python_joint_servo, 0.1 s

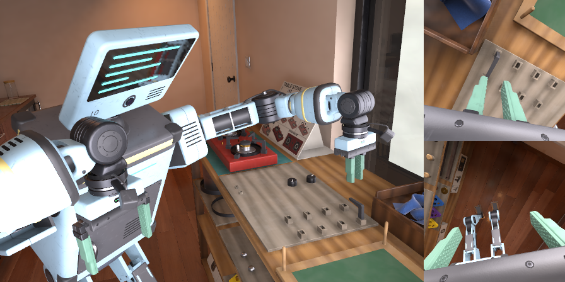R joints 138 45 -79 125 -62 102 -95, 352 -175 1110, 0 0 -100, 0 -100 0, 110. L joints -46 124 82 72 98 -95 -5, 578 445 1043, 6 -3 -100, -38 -93 1, 24. Torso joints 408. Base. Camera 818 -445 1479, -61 72 -33, 78 62 -8
right.servo_j([2.412, 0.793, -1.375, 2.189, -1.075, 1.781, -1.666])
right.gripper.move(0.110)
left.servo_j([-0.811, 2.171, 1.435, 1.262, 1.709, -1.662, -0.093])
left.gripper.move(0.024)
torso.move(0.408)
base.move(0.000, 0.000, 0.000)

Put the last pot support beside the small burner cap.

left.servo_j([-0.852, 2.236, 1.427, 1.173, 1.713, -1.617, -0.278])
